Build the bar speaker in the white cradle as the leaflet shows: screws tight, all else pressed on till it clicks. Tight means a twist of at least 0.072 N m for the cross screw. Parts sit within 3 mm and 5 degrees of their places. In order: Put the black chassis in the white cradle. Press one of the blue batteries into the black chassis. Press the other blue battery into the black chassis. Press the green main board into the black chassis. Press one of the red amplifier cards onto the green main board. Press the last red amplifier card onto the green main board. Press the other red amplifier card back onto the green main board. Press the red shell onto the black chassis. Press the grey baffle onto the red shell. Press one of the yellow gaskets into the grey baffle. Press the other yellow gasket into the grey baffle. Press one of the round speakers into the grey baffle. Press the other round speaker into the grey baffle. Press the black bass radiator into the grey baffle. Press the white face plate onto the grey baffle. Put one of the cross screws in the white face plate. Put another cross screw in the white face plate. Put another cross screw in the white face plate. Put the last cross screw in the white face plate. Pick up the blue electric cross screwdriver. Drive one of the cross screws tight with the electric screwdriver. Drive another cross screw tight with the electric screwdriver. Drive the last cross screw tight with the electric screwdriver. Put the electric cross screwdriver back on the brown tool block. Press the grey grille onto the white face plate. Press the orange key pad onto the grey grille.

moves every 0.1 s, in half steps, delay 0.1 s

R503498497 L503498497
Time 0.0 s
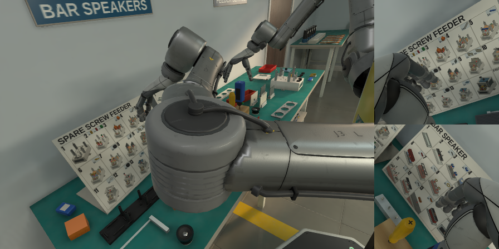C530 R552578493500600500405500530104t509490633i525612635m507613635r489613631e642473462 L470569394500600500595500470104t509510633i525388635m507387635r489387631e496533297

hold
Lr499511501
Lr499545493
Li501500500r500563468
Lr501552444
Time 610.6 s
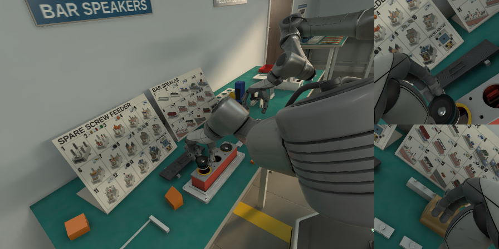C530 R562601454499600501422499563059t512514634i525589635m507588635r489544571e622529515 L499611387499600501578501437044t514480634i526420635m507420635r488454560e530529288

L503514503
L502506501
hold
hold
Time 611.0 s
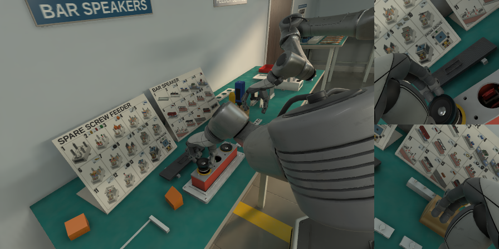C530 R562601454499600501422499563059t513514634i525589635m507588635r489544571e622529515 L499613387499600501578501437044t514480634i526420635m507420635r488454560e530531288

L504500498
L504502495
L503502497498500499500
L503500497
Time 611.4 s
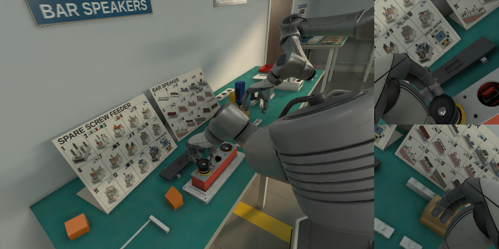C530 R562601454499600501422499563059t513514634i525589635m507588635r489544571e622529515 L499614387499600500578501437044t514480634i526420635m507420635r488454560e530531288

hold
L503498500
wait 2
L503500500
L503504500501500498500
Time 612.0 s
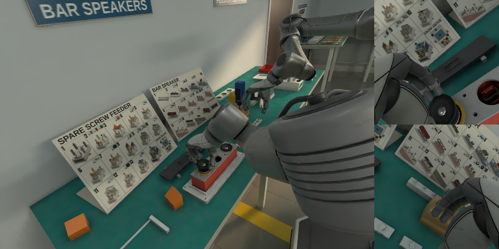C530 R562601454499600501422499563059t513514634i525589635m507588635r489544571e622529515 L499614386500600500578500437044t514480634i526420635m507420635r488454560e530531288

L504508501
L504508501
L502508501
L502508501
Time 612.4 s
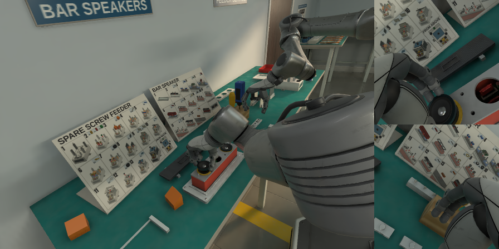C530 R562601454499600501422499563059t512514634i525589635m507588635r489544571e622529515 L499617387500600501578500437044t514480634i526420635m507420635r488454560e530533288

L503508500
L503508500
L503508500
L503506500
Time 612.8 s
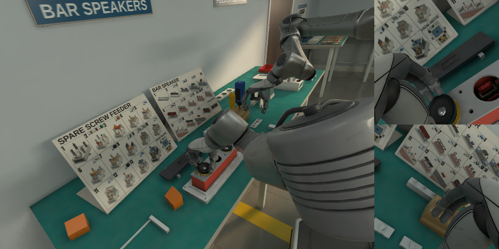C530 R562601454499600501422499563059t513514634i525589635m507588635r489544571e622529515 L499619387500600501578500437044t514480634i526420635m507420635r488454560e530534288

hold
hold
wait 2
Lt500493499i499504500m500503500
Lt500498500i500501500m500501500
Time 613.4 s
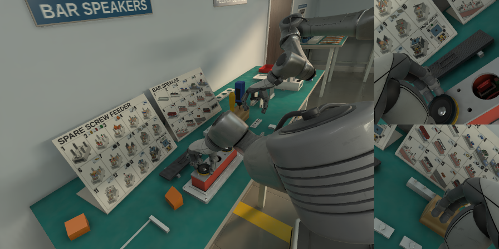C530 R562601454499600501422499563059t512514634i525589635m507588635r489544571e622529515 L499620387500600501578500437044t514480634i526420635m507420635r488454560e530535288

Lt500501500i500499500m500499500
hold
Lt500501500i500499500m500499500
Lt500501500i500499500m500499500
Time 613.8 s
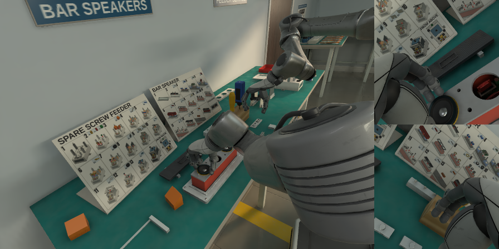C530 R562601454499600501422499563059t513514634i525589635m507588635r489544571e622529515 L499620387500600501578500437047t513482634i526418635m507418635r488454560e530535288

Lt500503500i500497500m500497500
Li500496500m500496500r500501503
Lr501502506
Lr501503507
Lr500502507
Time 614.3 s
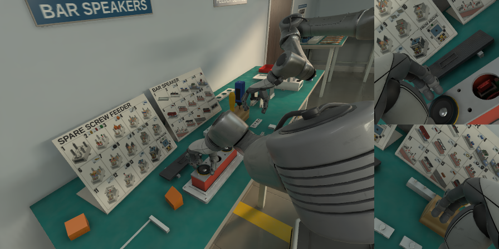C530 R562601454499600501422499563059t513514634i525589635m507588635r489544571e622529515 L499620387500600501578500437053t513484634i526415635m507414635r489456566e530535288

hold
Lr500500503
hold
hold
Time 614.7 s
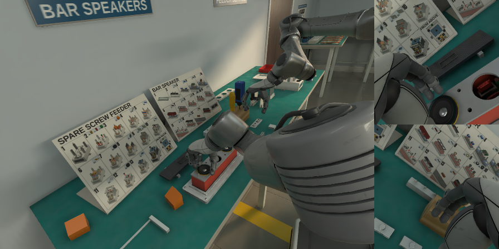C530 R562601454499600501422499563059t513514634i525589635m507588635r489544571e622529515 L499620387500600501578500437054t513484634i526415635m507414635r489457571e530535288

L503486503500500503500r500500501
L503476503t500498500i500502500m500502500
L503480503500500503500t501495500i500505500m500505500
Lt501490499i499505500m500505499r500500499
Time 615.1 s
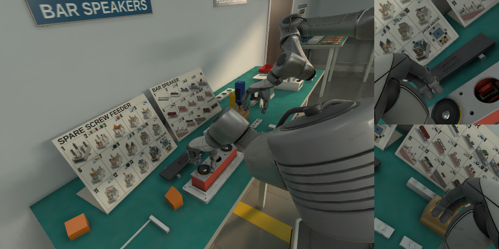C530 R562601454499600501422499563059t512514634i525589635m507588635r489544571e622529515 L499617387499600501578502437050t513483634i526417635m507417635r489457571e530533288

Lt500499500i500501500m500501500r500499500
Lt500499500i500502500m500502500r500499500
Lt500497500i500505500m500504500r500500501
Lt501496500m500505500
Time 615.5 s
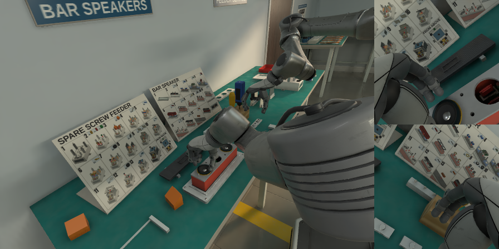C530 R562601454499600501422499563059t513514634i525589635m507588635r489544571e622529515 L499617387499600501578502437041t514478634i526421635m507421635r489456571e530534288

Lt500499500i500501500m500501500
Lt501491498i500504499m500504499r500500498
Lt500500501i500501500m500501500r500500499
Lt500498500i500501500m500501500
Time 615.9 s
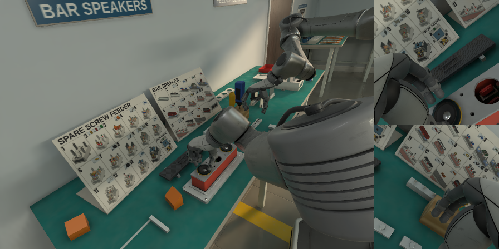C530 R562601454499600501422499563059t513514634i525589635m507588635r489544571e622529515 L499617387499600501578502437030t515472633i526425635m507425635r489456571e530534288

Lt500492498i499505499m500504499r500500498
Lt500499500i500501500m500501500r500500501
Li500499500m500499500r500500501
L503500500t500498500i500501500m500501500r500500501
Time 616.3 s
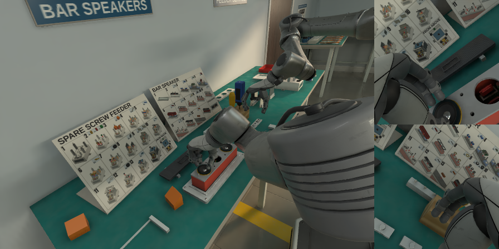C530 R562601454499600501422499563059t513514634i525589635m507588635r489544571e622529515 L499617387499600501578502437029t515471634i525426635m507426635r489457571e530534288

Lt500501501i500500501m500500501
Lt500498499i500500501m500501500
L502500501t501491498i500504499m500504499r500500498
L503504500t500501500i500501500m500501500r500500501
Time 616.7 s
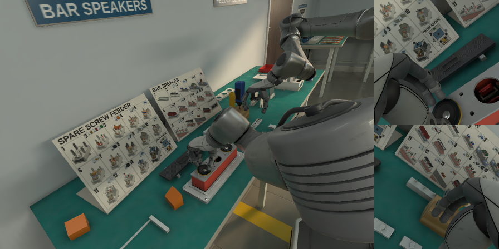C530 R562601454499600501422499563059t513514634i525589635m507588635r489544571e622529515 L499617387499600501578502437024t516468633i525428635m507427635r489456570e530534288

L503504500r500500501
L502504501
L502504501
L503504500
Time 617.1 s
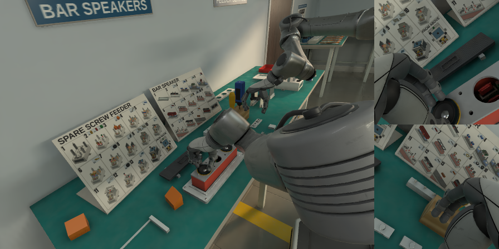C530 R563601454499600501422499563059t512514634i525589635m507588635r489544571e622529515 L499618387499600501578502437026t515470634i525428636m507427635r489456571e530535288

L503506500t500502501
hold
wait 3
L501494498t499504501i500499500m500499501e499492502
L501480496t499505501i500498500e500482497
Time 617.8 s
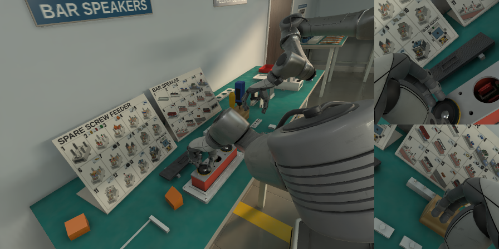C530 R562601454499600501422499563059t512514634i525589635m507588635r489544571e622529515 L499618387499600501578501437028t515471634i525427636m507427635r489456571e530534289

L495464488t499506500i500496500m500496500e504472490
L488458474t500499500i500499500m500500499
L474470451t500501500i500497500m500497500
L461494429t500499499i500499500m500499500
